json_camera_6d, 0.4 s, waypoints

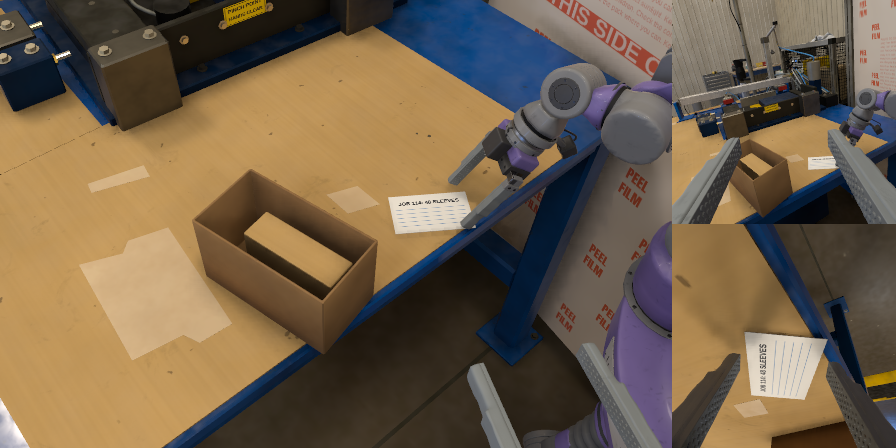R 199 -39 1046, -50 58 64, 11 77 -62, 80. L 152 111 503, -23 -71 66, 97 -14 20, 80. Camera 817, 0 -63 -78
{"right": {"position": [0.199, -0.039, 1.046], "rotation": [0.859, 0.245, 0.450, 0.106, 0.774, -0.625], "gripper": 0.080}, "left": {"position": [0.152, 0.111, 0.503], "rotation": [0.050, -0.691, -0.721, 0.971, -0.136, 0.197], "gripper": 0.080}}

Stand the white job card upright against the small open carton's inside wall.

{"right": {"position": [0.199, -0.030, 1.059], "rotation": [0.861, 0.242, 0.447, 0.107, 0.773, -0.625], "gripper": 0.080}, "left": {"position": [0.152, 0.111, 0.503], "rotation": [0.050, -0.691, -0.722, 0.971, -0.135, 0.197], "gripper": 0.080}}
